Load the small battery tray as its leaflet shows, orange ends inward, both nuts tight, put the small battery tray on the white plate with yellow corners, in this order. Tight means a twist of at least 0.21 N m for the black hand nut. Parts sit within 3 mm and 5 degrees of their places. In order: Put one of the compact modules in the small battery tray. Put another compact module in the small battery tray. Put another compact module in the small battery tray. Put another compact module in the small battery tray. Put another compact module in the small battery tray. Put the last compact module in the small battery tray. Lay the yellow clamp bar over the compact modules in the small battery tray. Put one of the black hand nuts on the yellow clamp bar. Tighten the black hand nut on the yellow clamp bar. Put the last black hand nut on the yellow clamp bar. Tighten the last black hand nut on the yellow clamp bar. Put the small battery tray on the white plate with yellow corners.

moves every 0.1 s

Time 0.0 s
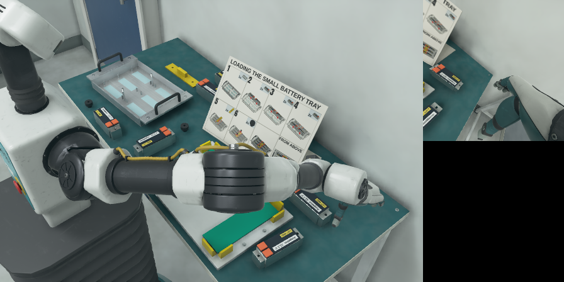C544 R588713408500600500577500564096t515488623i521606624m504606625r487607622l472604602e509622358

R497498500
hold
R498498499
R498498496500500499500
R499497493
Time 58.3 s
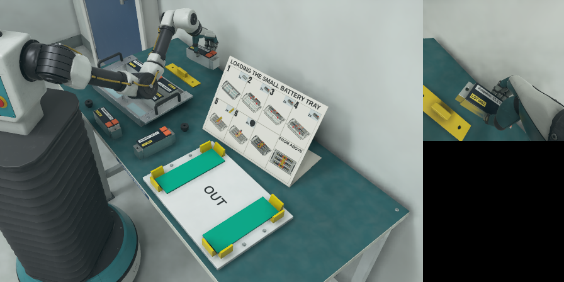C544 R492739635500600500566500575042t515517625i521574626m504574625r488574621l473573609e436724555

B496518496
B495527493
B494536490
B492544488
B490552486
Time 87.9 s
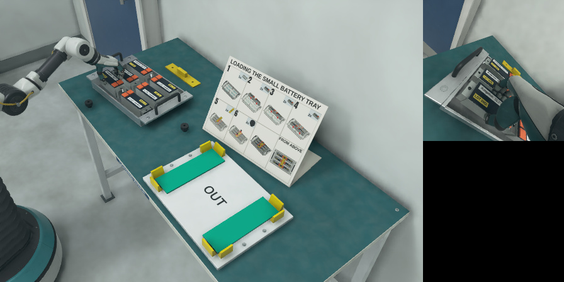C544 R395757613504600496572500570042t515518624i521575625m504575625r487574621l472571609e321728542

R497505501
R497505501
R496506501
R499501500500500499500
R499501500
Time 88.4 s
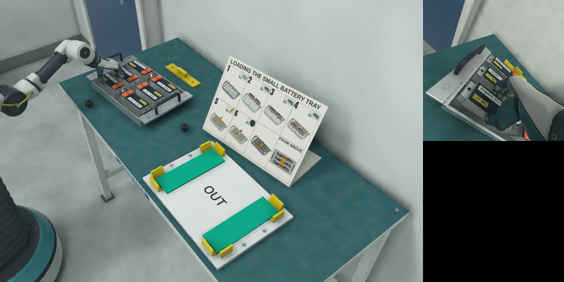C544 R395761613504600496572500570042t514517624i521574625m504574625r487574621l472571609e321728542

hold
R499500500
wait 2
R499501499t501517497i500492499m500496499r500498500
R499500499t500501500i500500501m500501500r500500501
R499499499t500498500i500502500m500502500r500502500l500502500
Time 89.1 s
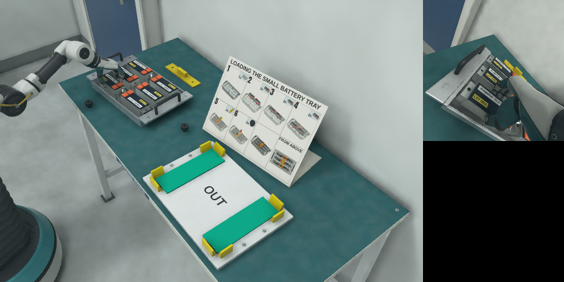C544 R395761613505600496572499570045t515515624i521576626m504575625r487575622l472571609e320728542

R499498499t500496500i500504500m500504500r500504500l500505500
R499496499t500492500i500509499m500510500r500509500l500514500
R499495500t500494500i500507500m500511500r500507500
R500491500t500498500i500503500m500512500
R500487500t500501500m499512500
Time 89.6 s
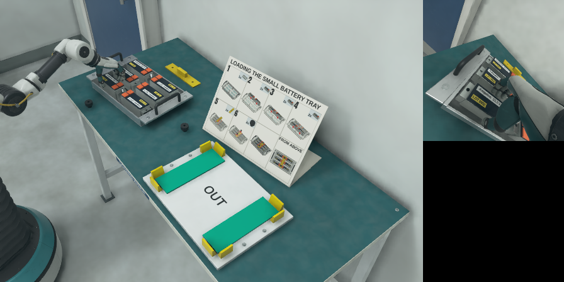C544 R395759613504600496572499570060t515509624i521583626m504585625r487583622l472585609e321728542

R501482499500501501500t500502500
R502476498m500498500
R504473496501502501500m500495500
R507474494502504502500
R511480492502506503500
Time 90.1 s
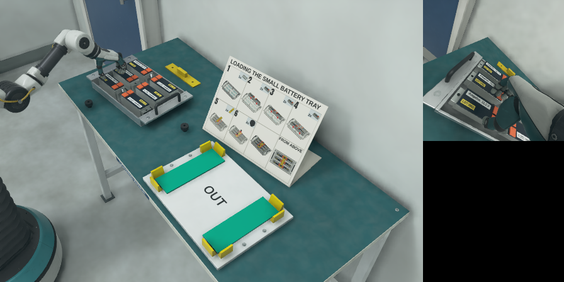C544 R398748611502600498575500566058t515511624i521583626m504584625r487583622l472585609e324725543

R514486491502507503500m500499500
R509493494
R503496497
hold
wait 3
R499499500
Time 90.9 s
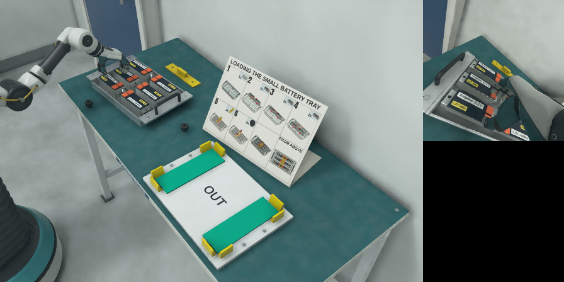C544 R401746609499600499578501563057t515511624i521583626m504583625r487583622l472585609e327723542

hold
R498499500
R498498500
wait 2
B501498501
B506491503
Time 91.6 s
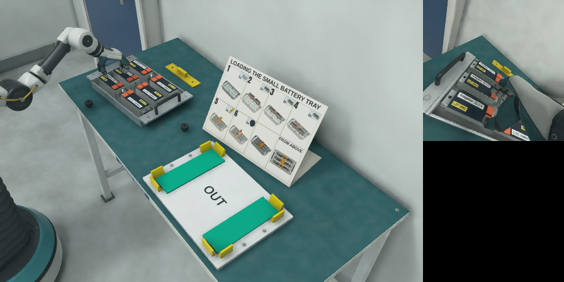C544 R401746610500600499578501563057t515511624i521583626m504583625r487583622l472585609e327723543

B513482507
B519473511
B525464514
B530457516
B535451519
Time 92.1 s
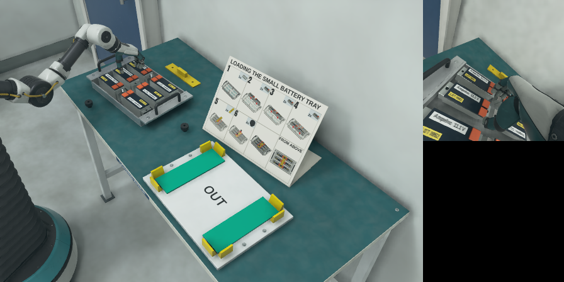C544 R418746618500600499575501566057t515511624i521583626m504583625r487583622l472585609e345722547

B537448520
B539446521
B539445522
B537447521
B536450520
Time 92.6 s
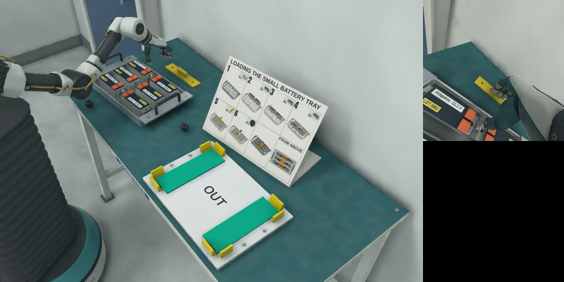C544 R445746633499600499569501572057t515511624i521583626m504583625r487583622l472585609e377722557

B532456518
B528461515
B521470511
B515478508
B509488505
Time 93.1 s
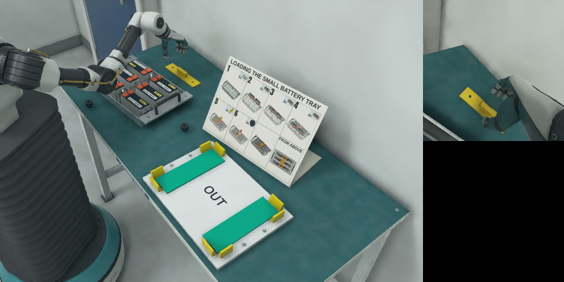C544 R460746643499600499566501575057t515511624i521583626m504583625r487583622l472585609e397723564

hold
hold
hold
hold
hold
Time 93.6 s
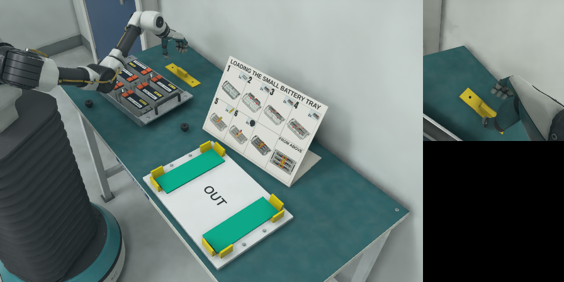C544 R459746644500600499566501575057t515511624i521583626m504583625r487583622l472585609e398723565

hold
hold
R497497500501500500500
hold
hold
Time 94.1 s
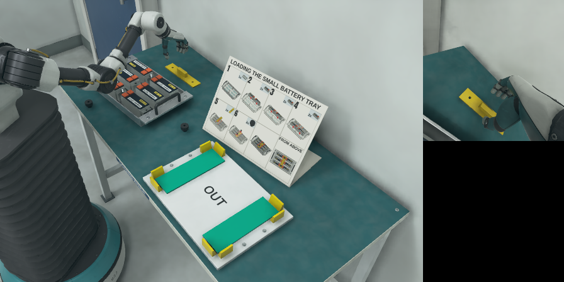C544 R460746644499600500566500575057t515511624i521583626m504583625r487583622l472585609e399723565

R505499497500503500500
R512501496500506500500
R515504495500508499500
R514508495500508499500
R511513495500507499500
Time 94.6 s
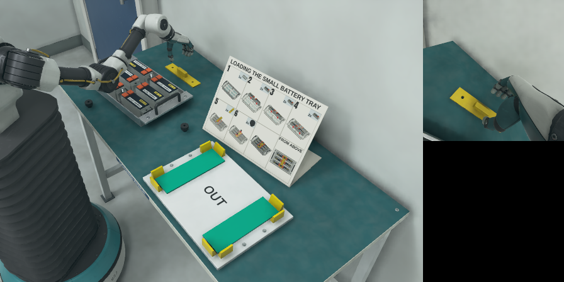C544 R465749642500600500573500569057t515511624i521583626m504583625r487583622l472585609e400722565

R509517496500505499500
R505519497500503500500
R501517498
R499511499
R498506500
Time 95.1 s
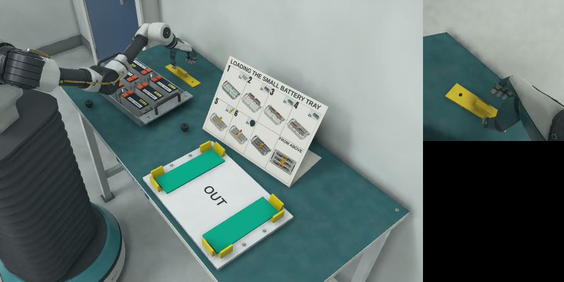C544 R468758641500600500576501565057t515511624i521583626m504583625r487583622l472585609e401723563

R499501500
hold
R499498499
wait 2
R498505499500501499500t500505500i500495500m500495500r500495500l500494500
R498512499
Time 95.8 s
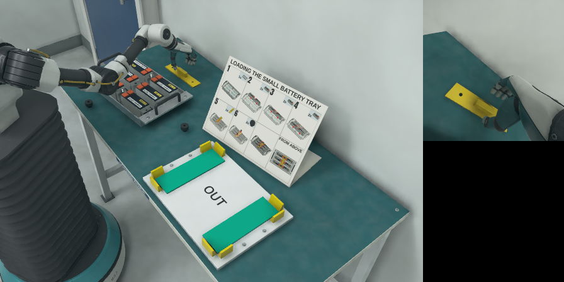C544 R468760641500600500577500564052t515513624i521580626m504580625r487581622l472582609e400723563

R498516499t500505500i500495500m500495500r500495500l500494500
R499514499t500504500i500496500m500496500r500496500
R499511499501500500500t501505500i500496500m500498500
R499509499t500502500i500498500m500498500
R499504499t500506499i500496499m500498500
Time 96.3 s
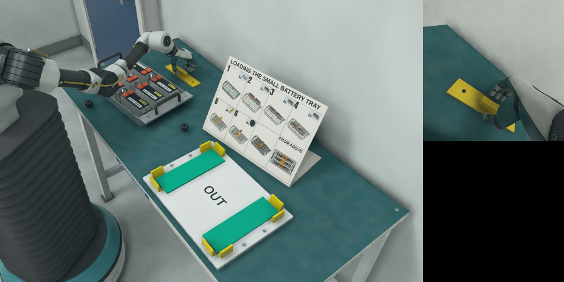C544 R468767641500600500577500564041t515519624i521575626m504575625r487576622l472578609e400725562

Rt500499500i500501500m500499500
Ri500501500
Rm500501500
Rt500499500
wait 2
Rt500512500i500488500m500488500r500488500l500487500
hold
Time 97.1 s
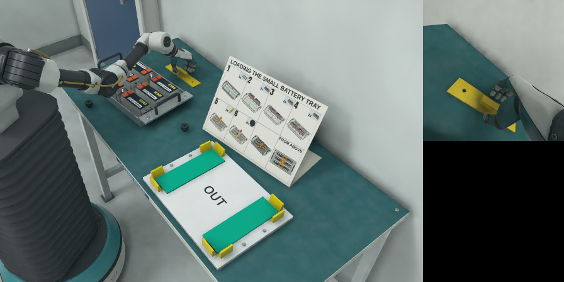C544 R468767641500600500577500564036t515521624i521572626m504573625r487573622l472574609e400725562

Rt500511500i500487500m500488500r500487500l501488500
Rt500509500i500494500r500494500
Rt500503500i500495500m500495500r500495500l500495500
Ri500499500m500496500l500497500
Rt501507498i499494498m500498499r501498499l500495500
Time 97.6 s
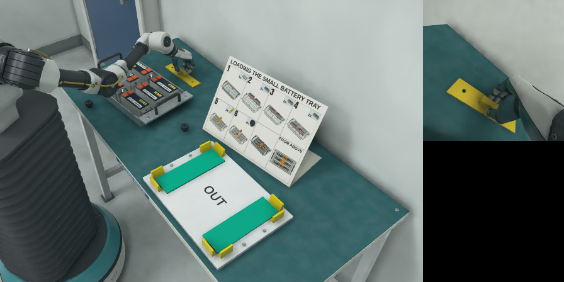C544 R468767641500600500577500564014t515531625i521560626m504560626r487560622l473561609e400725562

Rt502515495i499491497m500497498r501497499
R498497499t502518494i499490497
R498493499t501516495i500491497r500498499
R498484499500499500500i500490497m501495499r500497499l500498500
R497473498500498500500r500498499
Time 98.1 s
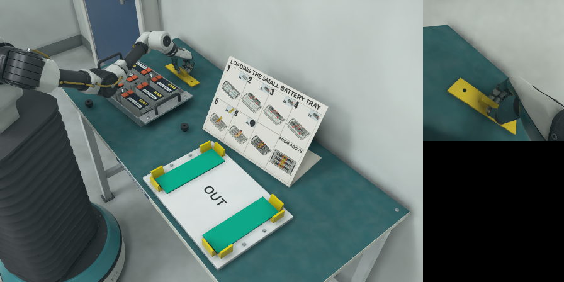C544 R468765641500600500576500565011t515533624i521559626m504560625r487559622l473557609e400725562

R493463495500493499500t501514496m500496499
R485455490500485500500t500513496i499491497m500497498
R478457484500478500500t500511496i499492497r500499500
R474466481500473500500t500510497i499493498m500498499
R471478479499470500500i500493498
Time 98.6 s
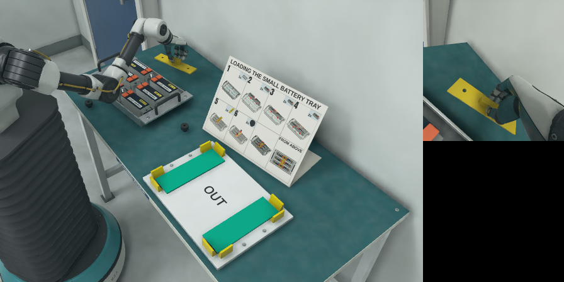C544 R460747635501600501555499583012t515533624i521559626m504559625r487559622l473555609e402729556

R470485479499469501500t500511497
R470491479500469501500
R470495479500469501500
R470497479500469501500
R470497479500468501500
